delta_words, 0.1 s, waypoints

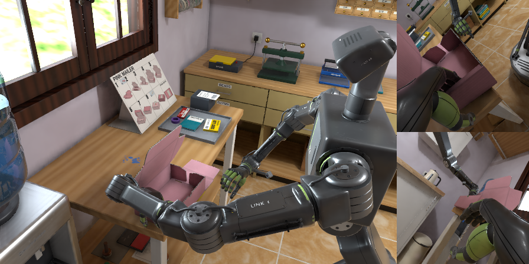R 180 894 1006, -48 53 -70, -30 -85 -44, 55, tips 15 12 124, 21 82 126, 4 82 125, -12 83 122, -27 85 109. L -112 792 759, 2 100 3, -55 3 -84, 50, tips 15 -14 124, 21 -79 126, 4 -79 126, -13 -80 122, -27 -82 109. Base. Camera 1644, 3 52 86, 100 -5 0

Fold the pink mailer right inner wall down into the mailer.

R right 0 tipaway 0 open 1t500500500i500500500m500500500r500501500l500500500 L right 7 up 55 away 12 open 1t500501500i500500500m500500500r500500500l500499500 B500500500
